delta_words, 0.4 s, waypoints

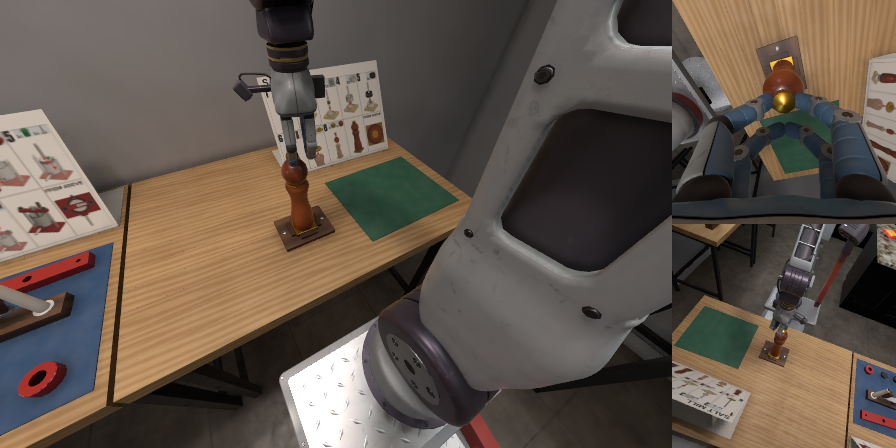R -72 252 407, 0 100 0, -24 0 97, 19, tips 19 -17 147, 18 18 146, -18 6 143, -18 -5 143. Camera 483, 0 76 65, 100 0 0

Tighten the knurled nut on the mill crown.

R right 1 near 4 cw 13 close 14t500516494i500480491m500493496r500508496
